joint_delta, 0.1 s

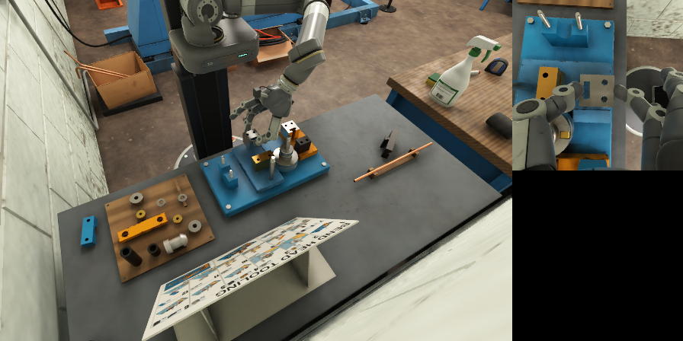R joints -87 93 -88 128 43 80 121, 445 -6 118, 0 -58 -82, -100 0 0, 41, tips 0 -33 175, 30 95 176, 0 31 178, -30 95 176. Torso joints 839. Base. Camera 967 -287 729, -51 29 -81, 47 88 2

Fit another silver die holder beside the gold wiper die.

R500501501500502500501485t500526491i500501500m500461484 B500500500
